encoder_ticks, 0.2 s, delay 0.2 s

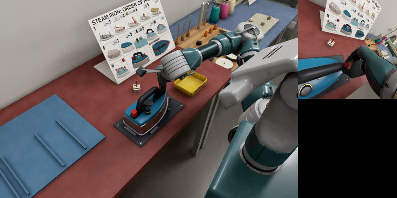R joints 105 65 -93 136 -113 111 -69, 421 -245 105, 1 -3 -100, 67 -75 2, 7, tips 15 31 125, 15 62 125, 7 45 63, -10 43 56, -22 42 51. Torso joints 554. Base. Camera 113 308 707, 38 -57 -72, -83 -56 0
3246,2788,995,3596,768,3311,1268,7,15,31,125,15,62,125,7,45,63,-10,43,56,-22,42,51,554,0,0,2048

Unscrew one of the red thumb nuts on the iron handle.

3244,2874,1010,3628,735,3175,1034,0,16,42,122,16,54,123,7,45,63,-10,43,56,-21,41,51,554,0,0,2048
